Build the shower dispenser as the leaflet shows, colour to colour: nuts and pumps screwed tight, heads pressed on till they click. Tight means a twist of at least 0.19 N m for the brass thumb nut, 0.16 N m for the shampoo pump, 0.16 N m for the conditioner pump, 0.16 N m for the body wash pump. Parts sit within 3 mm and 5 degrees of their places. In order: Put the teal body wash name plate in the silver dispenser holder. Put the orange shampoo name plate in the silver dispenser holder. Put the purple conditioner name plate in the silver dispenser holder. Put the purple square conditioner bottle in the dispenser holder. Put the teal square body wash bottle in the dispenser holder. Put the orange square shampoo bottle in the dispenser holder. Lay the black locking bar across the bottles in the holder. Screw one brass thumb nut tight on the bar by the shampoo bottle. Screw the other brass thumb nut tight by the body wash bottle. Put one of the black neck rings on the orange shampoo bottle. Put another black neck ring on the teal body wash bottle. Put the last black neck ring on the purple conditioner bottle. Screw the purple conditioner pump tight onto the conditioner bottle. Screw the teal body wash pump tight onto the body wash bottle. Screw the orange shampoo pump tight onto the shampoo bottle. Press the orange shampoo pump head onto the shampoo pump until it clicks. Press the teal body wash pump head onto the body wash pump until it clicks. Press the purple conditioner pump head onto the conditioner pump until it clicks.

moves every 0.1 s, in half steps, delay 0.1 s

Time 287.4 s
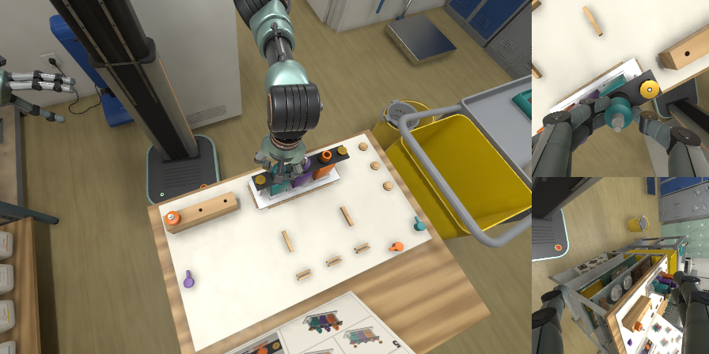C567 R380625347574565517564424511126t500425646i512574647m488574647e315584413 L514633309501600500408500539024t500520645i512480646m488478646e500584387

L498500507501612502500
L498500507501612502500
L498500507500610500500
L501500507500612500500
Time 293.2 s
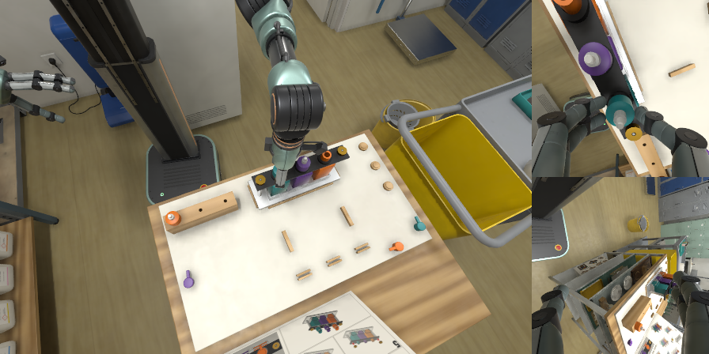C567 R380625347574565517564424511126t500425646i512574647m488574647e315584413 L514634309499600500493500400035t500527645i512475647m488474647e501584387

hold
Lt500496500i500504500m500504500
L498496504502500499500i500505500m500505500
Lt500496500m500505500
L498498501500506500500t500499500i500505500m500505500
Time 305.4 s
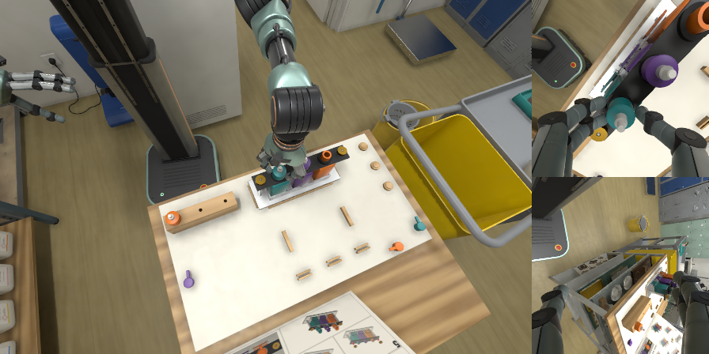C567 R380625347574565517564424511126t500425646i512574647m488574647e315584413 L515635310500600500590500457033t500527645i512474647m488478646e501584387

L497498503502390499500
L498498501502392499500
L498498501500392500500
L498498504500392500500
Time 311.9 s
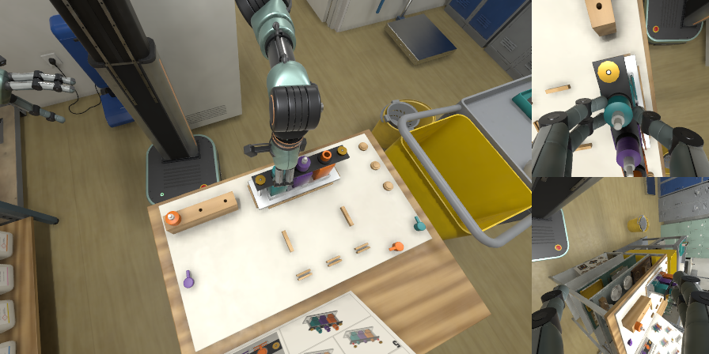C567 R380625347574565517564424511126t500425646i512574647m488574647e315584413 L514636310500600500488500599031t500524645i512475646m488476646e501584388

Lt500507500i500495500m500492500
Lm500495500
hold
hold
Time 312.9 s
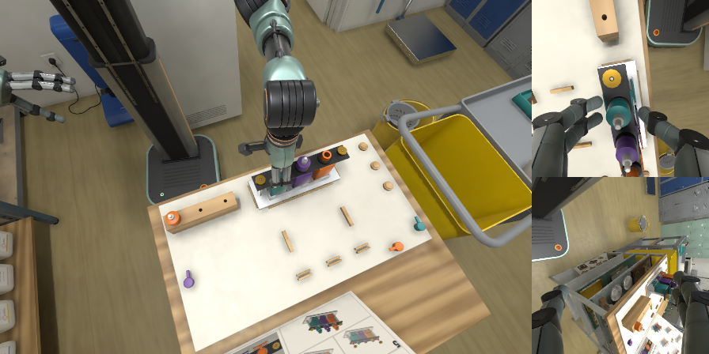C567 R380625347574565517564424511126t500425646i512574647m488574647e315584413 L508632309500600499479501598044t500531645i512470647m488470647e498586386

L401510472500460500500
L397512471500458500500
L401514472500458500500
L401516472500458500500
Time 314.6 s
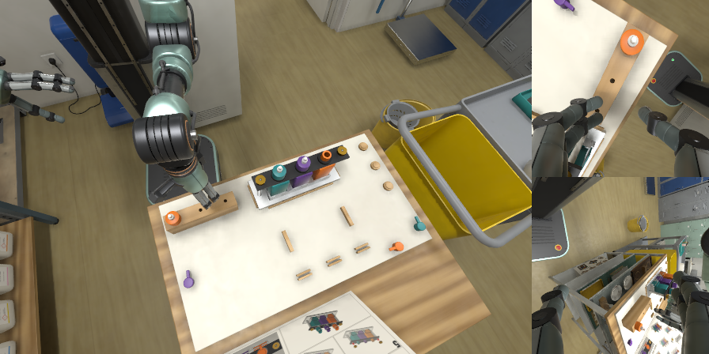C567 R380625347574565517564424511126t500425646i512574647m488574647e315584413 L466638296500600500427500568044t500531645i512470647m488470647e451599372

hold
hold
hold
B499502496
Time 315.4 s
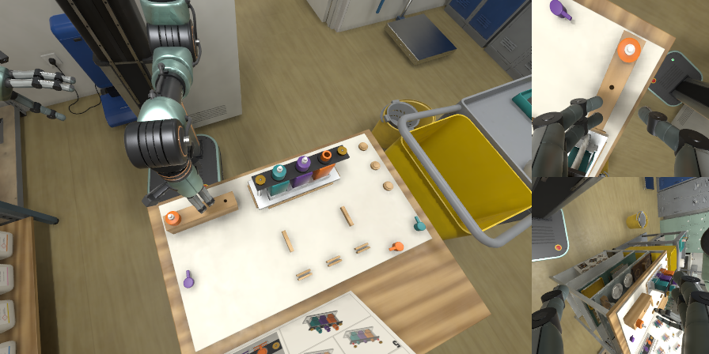C567 R381625350575565512565424506126t500425646i512574647m488574647e322584422 L463638293500600500433500574044t500531645i512470647m488470647e455599370

B491535433
B491537430
B492536431
B492534434
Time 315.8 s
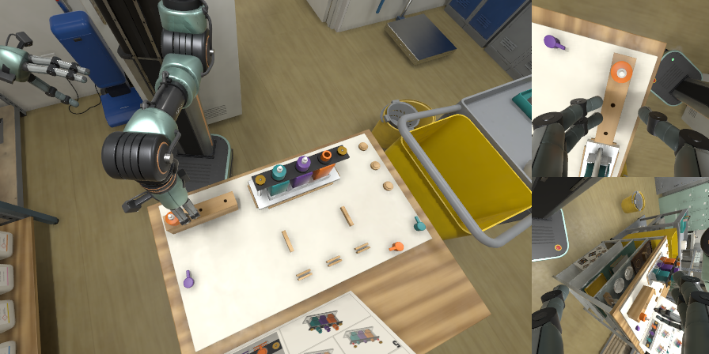C567 R386625359576565498565424494126t500425646i512574647m488574647e337584436 L457638288500600500447500585044t500531645i512470647m488470647e461599366

B493529443
B495522457
B496514471
B498506486
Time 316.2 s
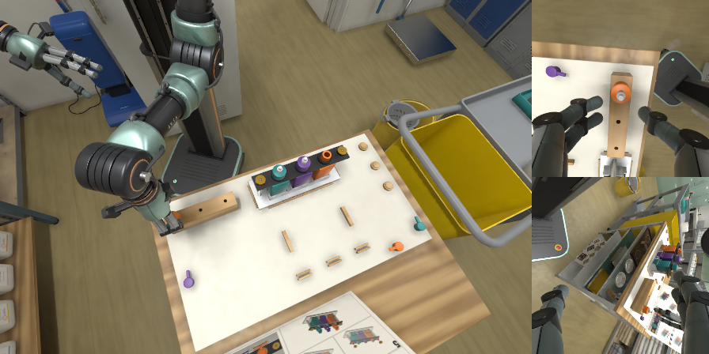C567 R392625364574565486564424484126t500425646i512574647m488574647e357584450 L451639283500600500460500592044t500531645i512470647m488470647e466599359

hold
hold
hold
hold
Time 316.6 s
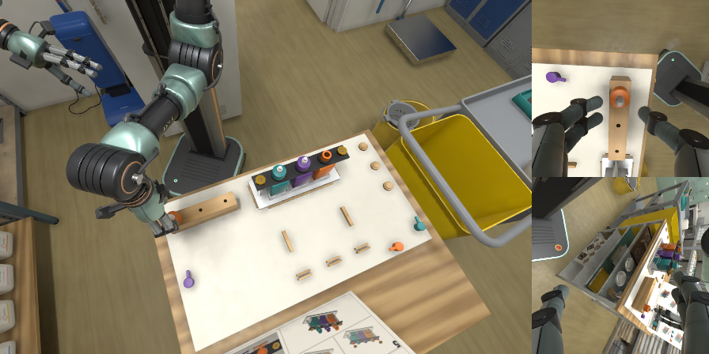C567 R391625364574565485563424483126t500425646i512574647m488574647e360584451 L448638283500600500462500592044t500531645i512470647m488470647e467599358

hold
L500514503
L494526502
L493518501
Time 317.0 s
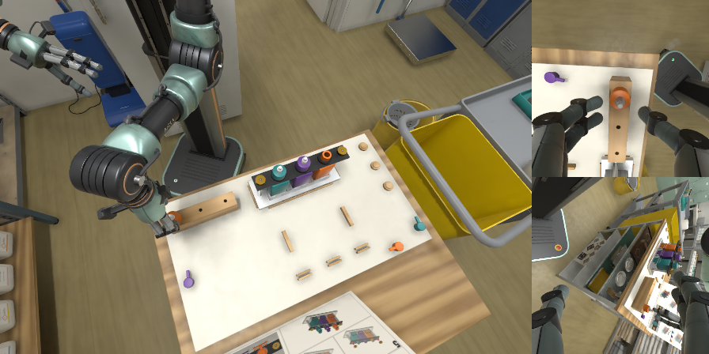C567 R391625364574565485563424483126t500425646i512574647m488574647e360584451 L448642283500600500462500592044t500531645i512470647m488470647e466599358

L496504501
hold
hold
L504516502498502501500
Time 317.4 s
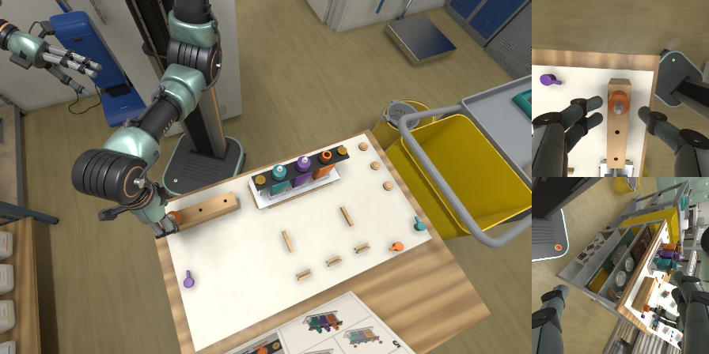C567 R391625364574565485563424483126t500425646i512574647m488574647e360584451 L448642283500600500462500592044t500531645i512470647m488470647e466599359

L506534500
L504540502
L503530500500500500500
L501518502
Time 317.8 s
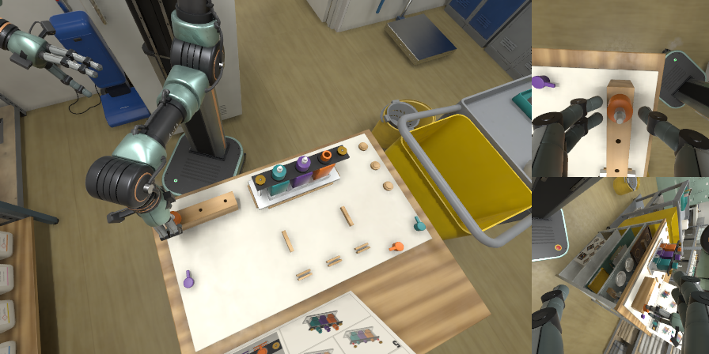C567 R391625364574565485563424483126t500425646i512574647m488574647e360584451 L448650282500600500463500593044t500531645i512470647m488470647e468599359

hold
hold
hold
Lt500496500i500505500m500505500
hold
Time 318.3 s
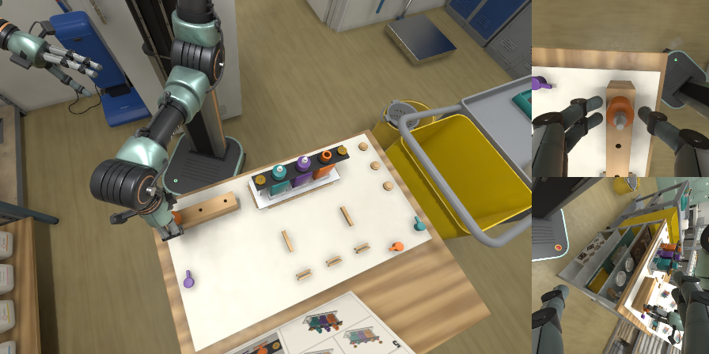C567 R391625364574565485563424483126t500425646i512574647m488574647e360584451 L448651282500600500463500593043t500531645i512471647m488471647e468599359

Lt500496500i500505500m500505500
Lt500496500i500505500m500505500
Lt500496500i500505500m500505500
Lt500496500i500505500m500505500
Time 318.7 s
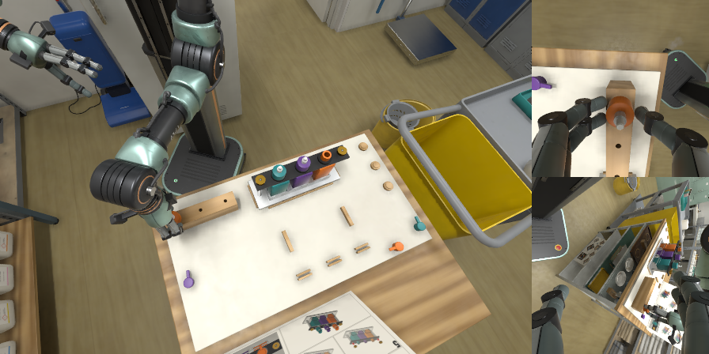C567 R391625364574565485563424483126t500425646i512574647m488574647e360584451 L448651282500600500463500593033t500526645i512476647m488476647e468599359

Lt500496500i500505500m500505500
Lt500501500i500505500m500500499
L501486502t500498499i500502499m500502499
L501464502t500491498i500506498m500507498
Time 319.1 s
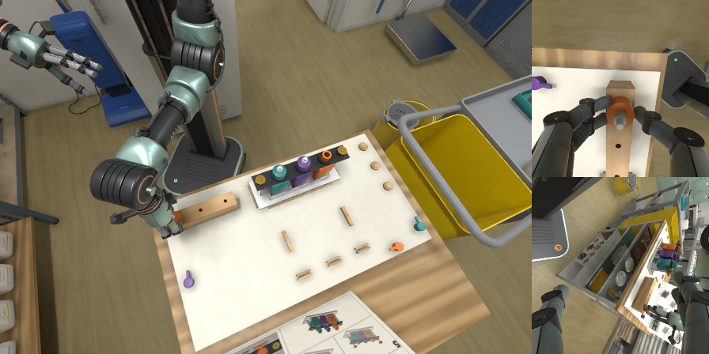C567 R391625364574565485563424483126t500425646i512574647m488574647e360584451 L448650282500600500463500593029t500525645i512480647m488479646e468599359

L501440502t500487496i500507497m500509497
L500426503t500490497i500506498m500507498
L501422504497498503500t500490497i500507498m500509498
L505418506491494511500t500488496i500508497m500510497
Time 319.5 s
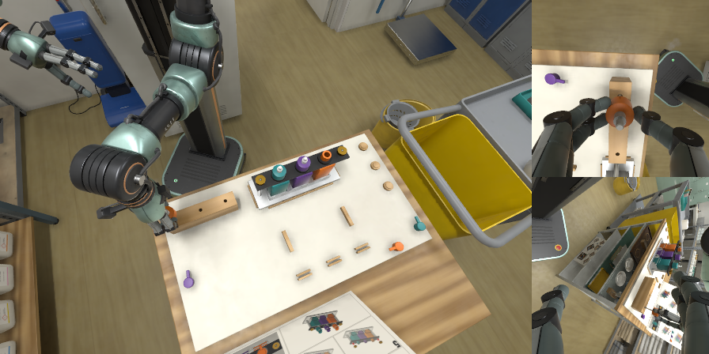C567 R391625364574565485563424483126t500425646i512574647m488574647e360584451 L448635283499600498462501593026t500523645i512480646m488479646e467599358

L517426517486474518500t500487496i500510497m500511497
L538438534486446523500t500485495m500513496
L548448546493428525500i500510497
L547452547501426523500t500485495i500511497
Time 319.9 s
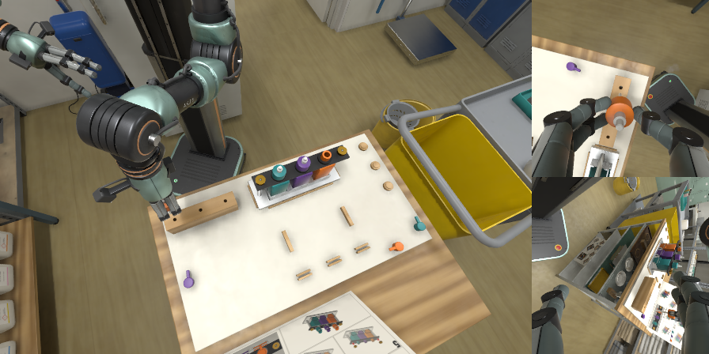C567 R391625364574565485563424483126t500425646i512574647m488574647e359584451 L453623287488598488438502579025t500523645i512481646m488480646e478600361

L543454542509430519500
L540456539510432518500
L539458538513432515500
L539458538518432511500
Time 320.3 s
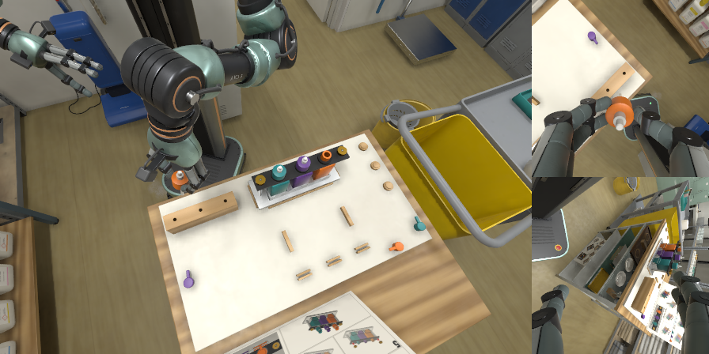C567 R391625364574565485563424483126t500425646i512574647m488574647e359584451 L463613296482597484408489537025t500523645i512481646m488480646e507594365

L537458539524434506500
L529464530523446499500
L519474518520462493500
L508486509513480494500t500487496i500509497m500512497
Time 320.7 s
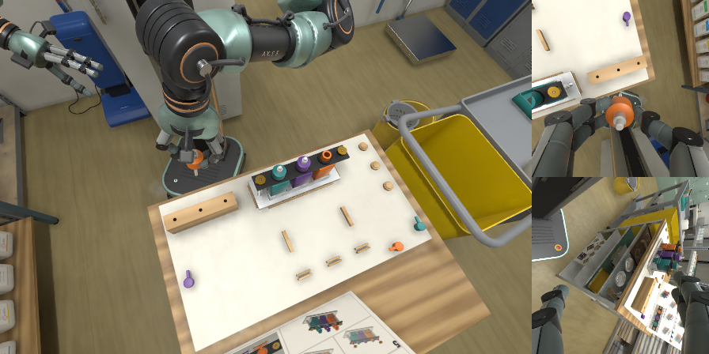C567 R392625364574565485563424483126t500425646i512574647m488574647e360584451 L471605303487599493401486490025t500523645i512481646m488480646e529578359

L500494503506494498500t500489497i500507498m500510497
hold
L500500503
hold
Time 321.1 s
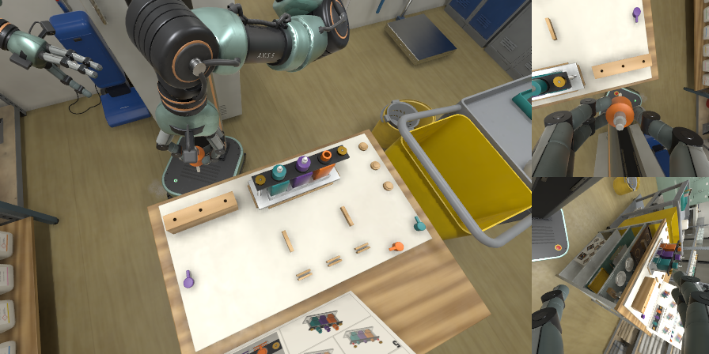C567 R391625364574565485563424483126t500425646i512574647m488574647e360584451 L471604303488599495402487487025t500523645i512481646m488480647e528579358

B497506500
B493516500
B488528500
B483538500
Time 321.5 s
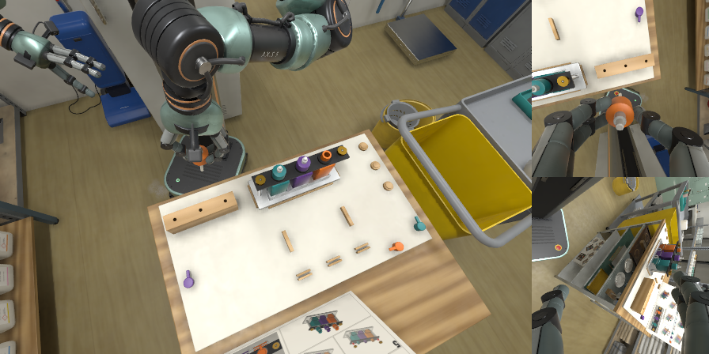C567 R396625365575565485563424483126t500425646i512574647m488574647e366584453 L475604304489599496402488487025t500523645i512481646m488480647e534579360

B478548500
B476554500
B475557500
B474558500
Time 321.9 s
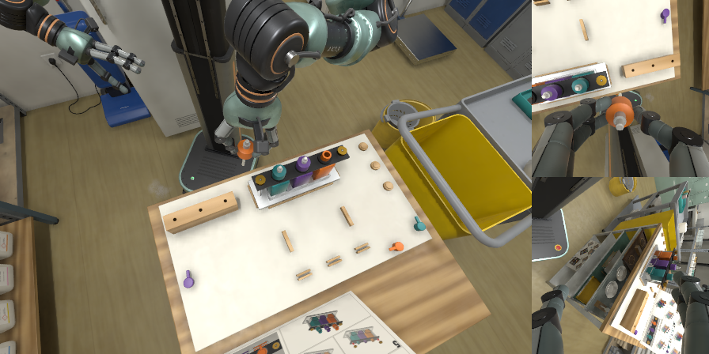C567 R419625369574565485563424484126t500425646i512574647m488574647e384584456 L499604308488599495402487487025t500523645i512481646m488480647e552578363

B474557500
B476553500
B478550500
B482541500
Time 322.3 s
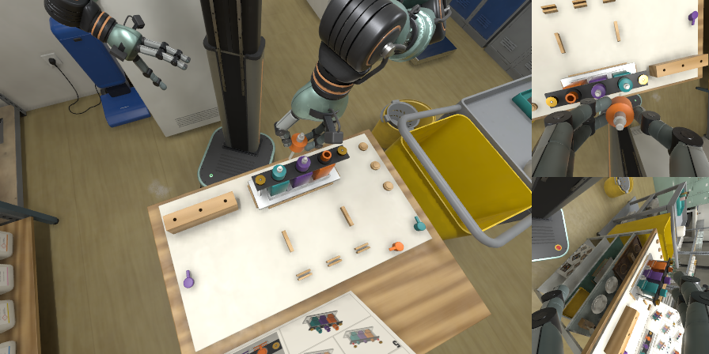C567 R448625374574565485563424483126t500425646i512574647m488574647e416584462 L527604314488599495402487488025t500523645i512481646m488480647e584579369

B486531500
B491521500
B496509500
hold
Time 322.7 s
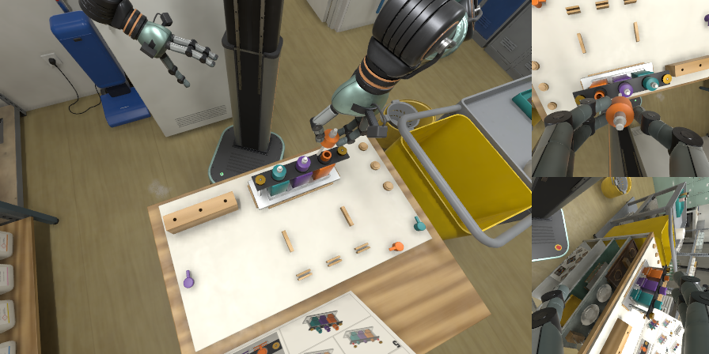C567 R459625377574566485564425484126t500425646i512574647m488574647e425584464 L539604316487599495402487488025t500523645i512481646m488480647e594579371

hold
hold
hold
hold
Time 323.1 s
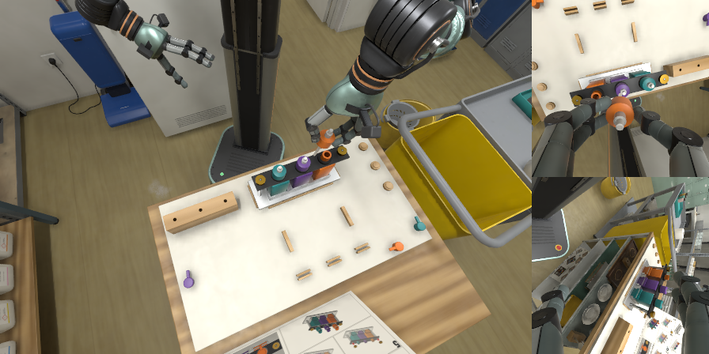C567 R457625376575565485563424483126t500425646i512574647m488574647e425584464 L536604315488599495402488488025t500523645i512481646m488480647e594579370

hold
hold
hold
hold
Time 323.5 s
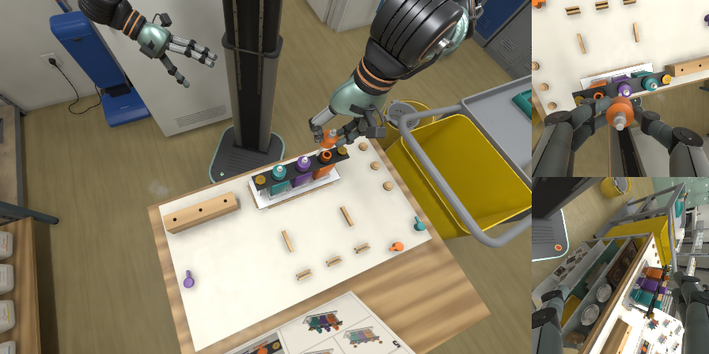C567 R458625376574565485563424483126t500425646i512574647m488574647e426584463 L537604315488599495402487487025t500523645i512481646m488480647e594579371

L506510510503484497500
L517524520506468492500
L527536527508454488500
L529542533509448486500
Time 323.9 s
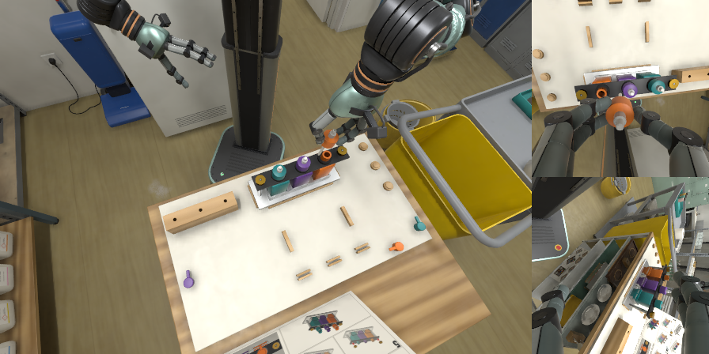C567 R458625376574565485563424483126t500425646i512574647m488574647e426584463 L541609318494600498406493467025t500523645i512481646m488480647e594580375

L524536527506456489500
L513528518503470492500
L505514509502486496500
hold
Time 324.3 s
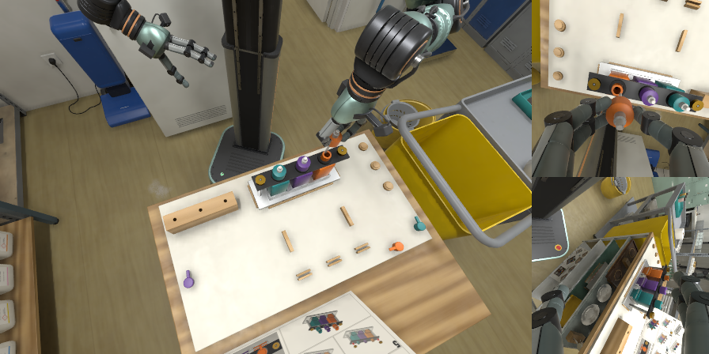C567 R458625376574565485563424483126t500425646i512574647m488574647e426584463 L544616323500600500416500446025t500523645i512481646m488480647e593581380

hold
hold
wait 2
L497498500
hold
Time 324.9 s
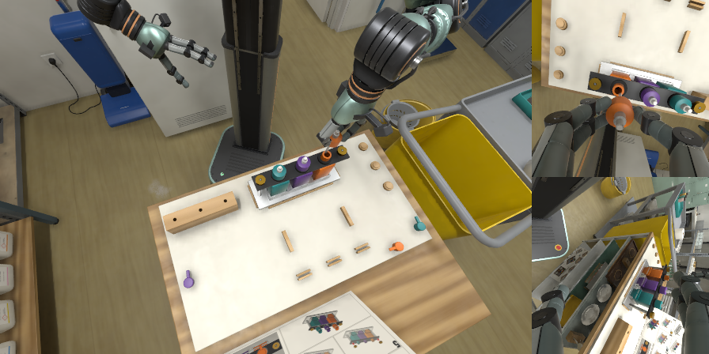C567 R458625376574565485563424483126t500425646i512574647m488574647e426584463 L545616323500600500416500446025t500523645i512481646m488480647e593582380

hold
hold
L506500500499500498500
L511502501
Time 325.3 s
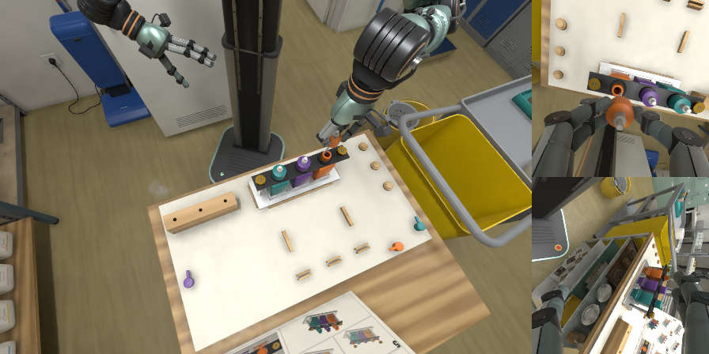C567 R458625376574565485563424483126t500425646i512574647m488574647e426584463 L545616322500600500416500446025t500523645i512481646m488480647e593581380

L510502502
L504506502
L500524500
L497544500
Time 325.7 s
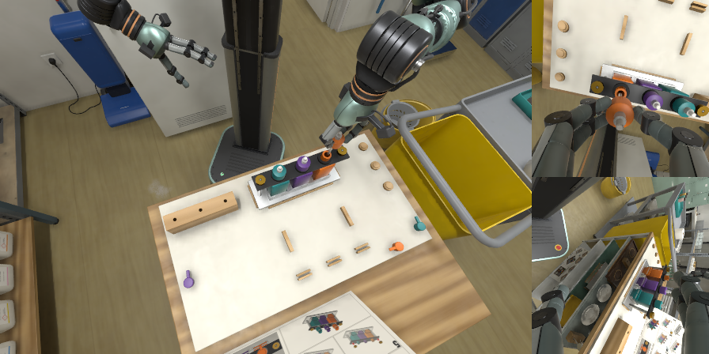C567 R458625376574565485563424483126t500425646i512574647m488574647e426584463 L546617322501600500416500446025t500523645i512481646m488480647e596579380

L498556501i500506498
L498556504
L500544503
L498528501
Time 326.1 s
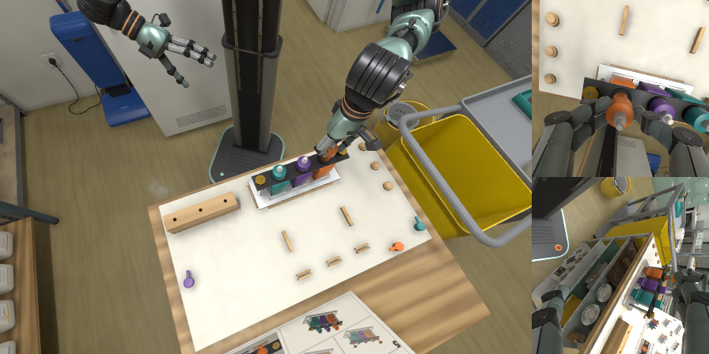C567 R458625376574565485563424483126t500425646i512574647m488574647e426584463 L546630322500600500416500446025t500523645i512481646m488480647e587586388

L500518500
L500512500
L498506501
hold
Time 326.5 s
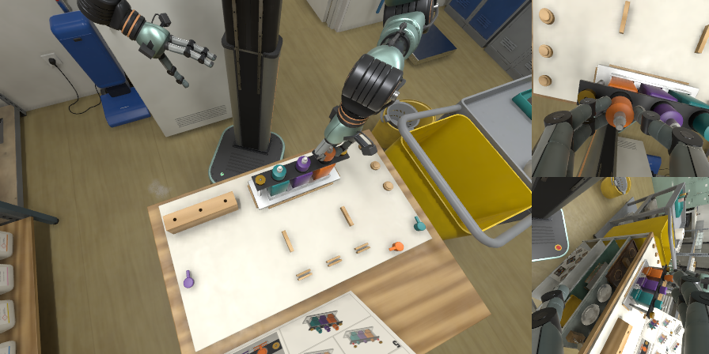C567 R458625376574565485563424483126t500425646i512574647m488574647e426584463 L546633322500600500416500446025t500523645i512481646m488480647e585588390

hold
hold
L500500500500548500500
L498500501500596500500
L498500501500614500500
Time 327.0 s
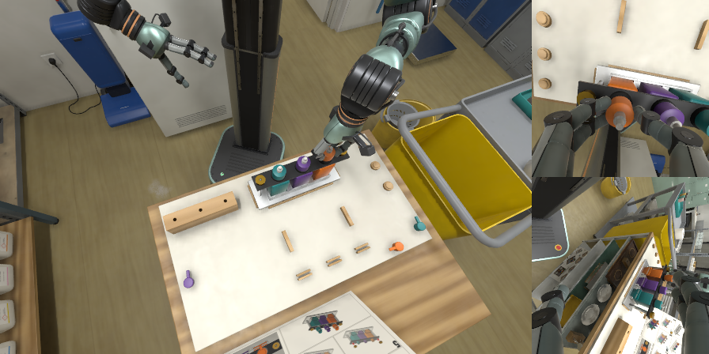C567 R458625376574565485563424483126t500425646i512574647m488574647e426584463 L546633322500600500406500467025t500523645i512481646m488480646e585588390

L498500501500618500500t500488496i500507498m500511496
L500498503500618500500t500487495i500508497m500512495
L500498503500620500500t500486495i500509498m500513496
L500500503500616500500t500484494i500510497m500514495
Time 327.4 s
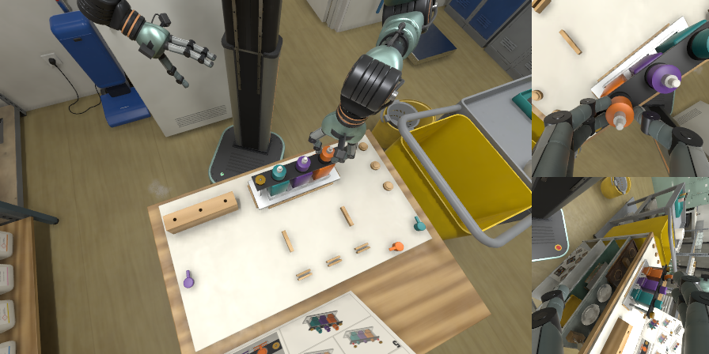C567 R458625376574565485563424483126t500425646i512574647m488574647e426584463 L546633322500600500409500541025t500523645i512481646m488480646e585587390

L498500504500616500500
L498498504500620500500
L500498503500616500500
L500500503500618500500
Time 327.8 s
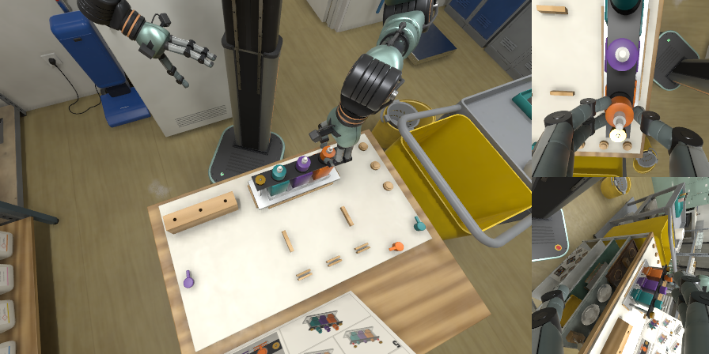C567 R458625376574565485563424483126t500425646i512574647m488574647e426584463 L546633323500600500472500596025t500522645i512481647m488480646e585587391

L500500503500618500500
L501498502500618500500
L501498502502618499500
L501500502502618499500
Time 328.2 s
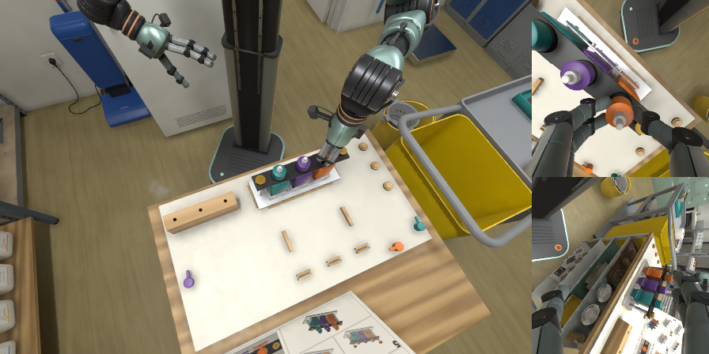C567 R458625376574565485563424483126t500425646i512574647m488574647e426584463 L546633323499600500565500576025t500522645i512481647m488480646e586587390

L501500502500618500500
L501498502500618500500
L501498502500618500500
L500500500500616500500
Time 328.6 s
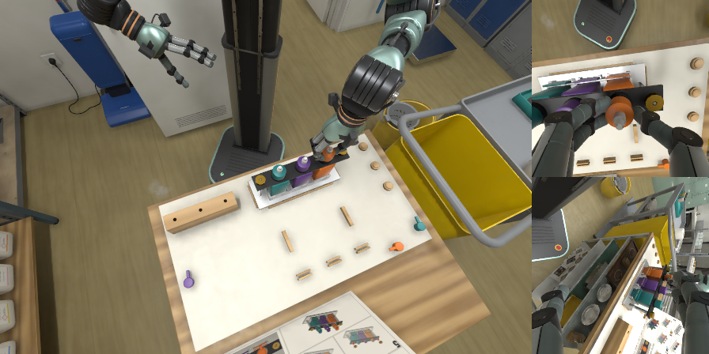C567 R458625376574565485563424483126t500425646i512574647m488574647e426584463 L546633323500600500600500499025t500522645i512481647m488480646e586587390

L500500500500616500500
L500498500500616500500
L500498500500618500500
L500500500500616500500
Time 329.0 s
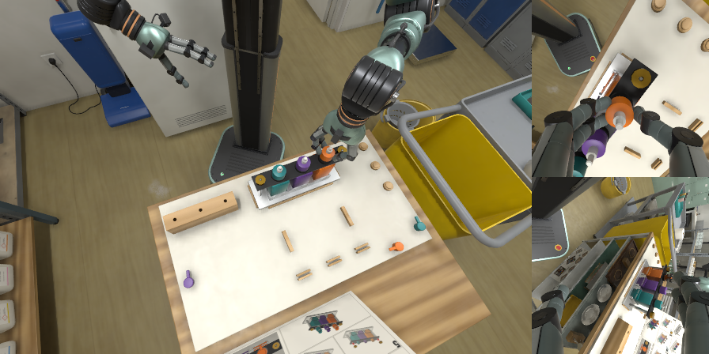C567 R458625376574565485563424483126t500425646i512574647m488574647e426584463 L546634323500600501573501431025t500522645i512481647m488480646e586587390

L500500500500612500500
L500498500499614498500
L500498500500610500500
L498498501500576500500
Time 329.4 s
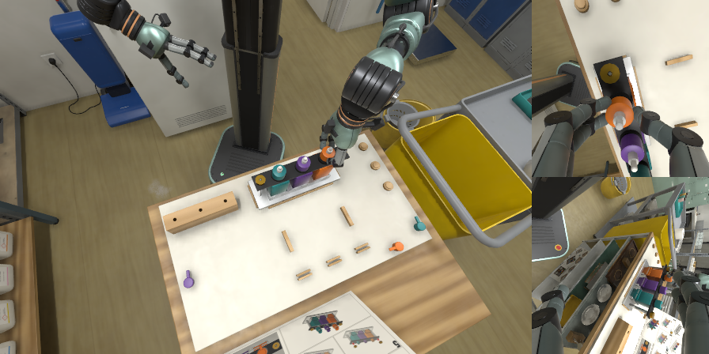C567 R458625376574565485563424483126t500425646i512574647m488574647e426584463 L546634322501600500497500400025t500522645i512481647m488480646e585587390

L498498501500532500500
hold
hold
Lt500487495i500508497m500512496
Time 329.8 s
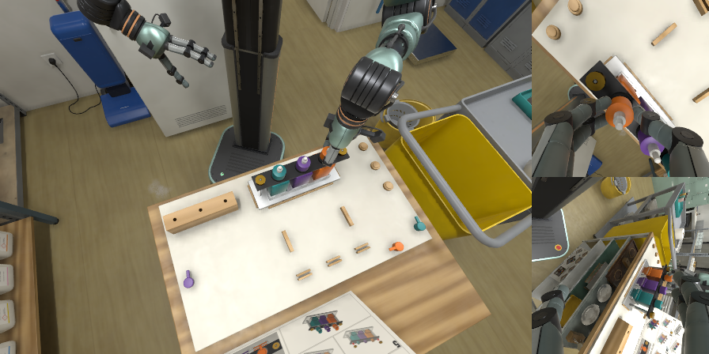C567 R458625376574565485563424483126t500425646i512574647m488574647e426584463 L546634322501600500463501407025t500522645i512481647m488480646e585588390

Lt500495498i500504499m500505498
Lt500501500i500499500m500499500
L500498500498492501500t500502500i500498500m500498500
L498498501498452501500t500503500i500497500m500497500
L498500501500410500500i500497500m500497500
L498500501502390499500
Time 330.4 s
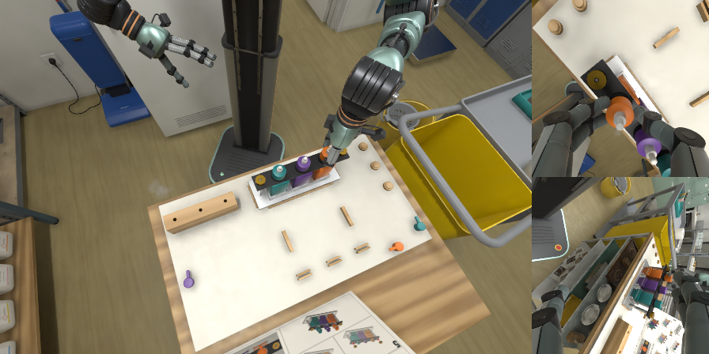C567 R458625376574565485563424483126t500425646i512574647m488574647e426584463 L546634322500600500477500403030t500525645i512479647m488477646e585587390

L498498501500388500500i500496500m500498500
L500498500500386500500
L501498502500388500500
L501498502500386500500
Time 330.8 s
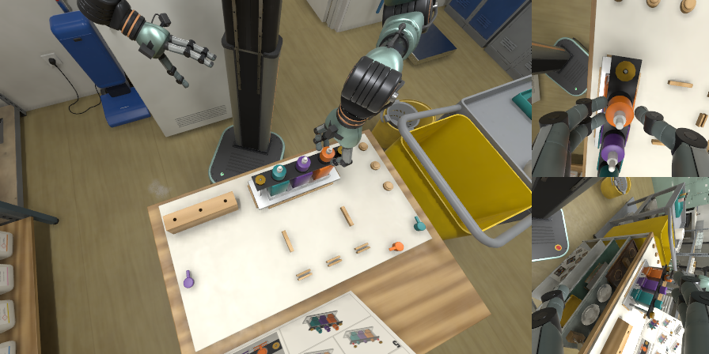C567 R458625376574565485563424483126t500425646i512574647m488574647e426584463 L546634322500600500565500424035t500527645i512475647m488475646e585587390

L500498503500386500500
L500500503500386500500
L500500503500384500500
L500498503500386500500
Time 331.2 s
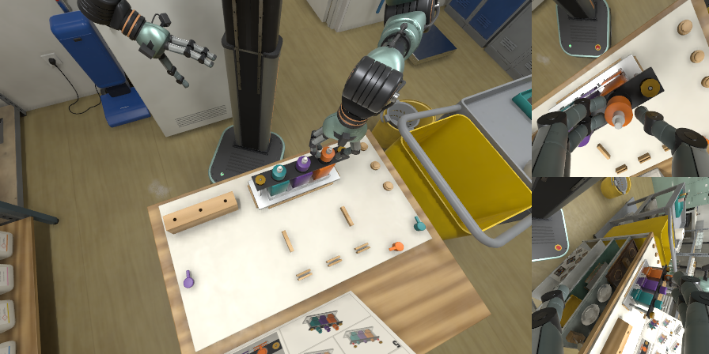C567 R458625376574565485563424483126t500425646i512574647m488574647e426584463 L546634322500600500599500486035t500527645i512474647m488475646e586587390

L498498501500388500500
L498498501500386500500
L498498501500384500500
L497498503500388500500
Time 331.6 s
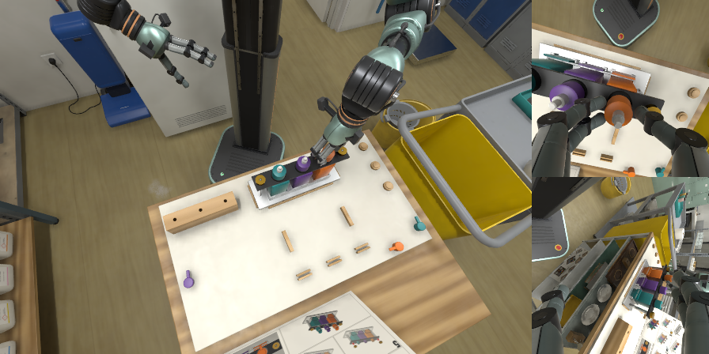C567 R458625376574565485563424483126t500425646i512574647m488574647e426584463 L546634323500600500569500573035t500527645i512474647m488475646e586587390

L497500503500386500500
L498500501500386500500
L498498501500386500500
L498498501500384500500
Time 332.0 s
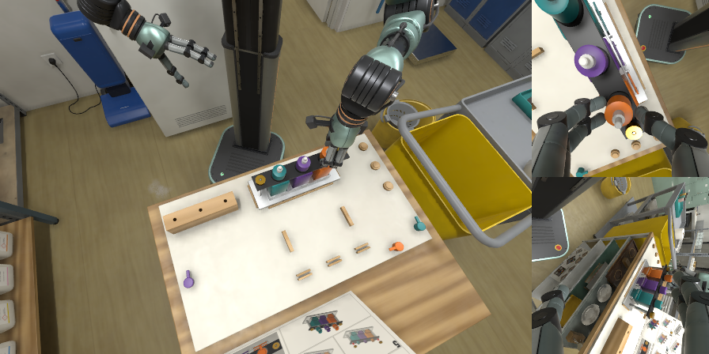C567 R458625376574565485563424483126t500425646i512574647m488574647e426584463 L546634323500600500491500600035t500527645i512474647m488475646e586587391

L498498501500386500500
L497500500500386500500
L497500500500386500500
L500498500500388500500
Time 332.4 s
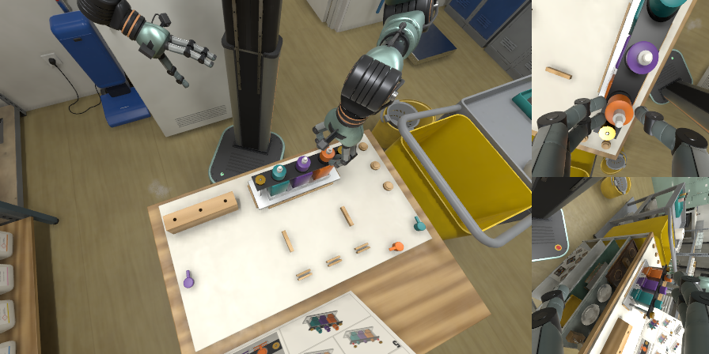C567 R458625376574565485563424483126t500425646i512574647m488574647e426584463 L546634323500600500420500560035t500527645i512474647m488475646e585588391

L500498500500386500500
L500498500500384500500
L499498498500384500500
L500498500500386500500
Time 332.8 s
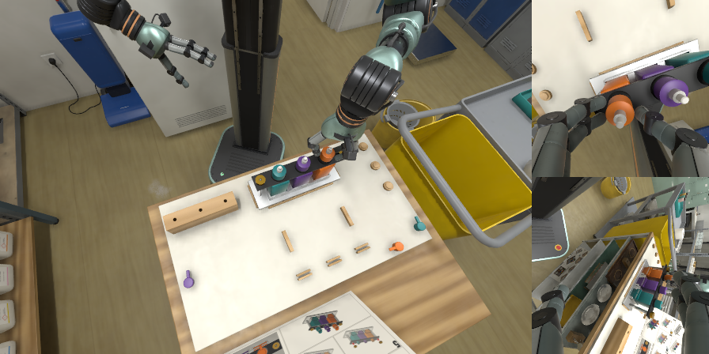C567 R458625376574565485563424483126t500425646i512574647m488574647e426584463 L546634322500600500402500479035t500527645i512474647m488475646e585588390

L500500500500396500500
L500498500500434500500
L498498501500474500500
hold
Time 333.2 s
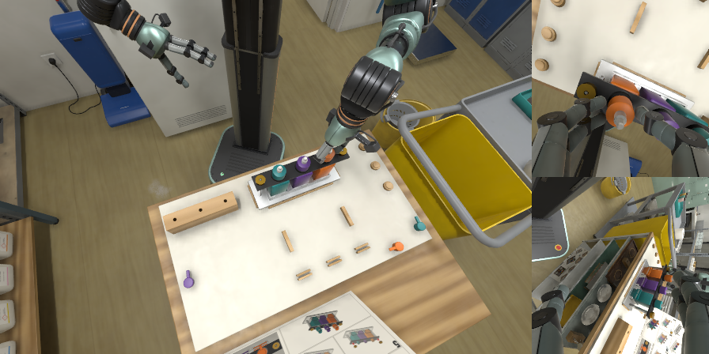C567 R458625376574565485563424483126t500425646i512574647m488574647e426584463 L546634322500600500431500427035t500527645i512474647m488475646e585587390

hold
L500500500500500497500t500497500i500505500m500504500
Lt500496500m500505500
Li500505500
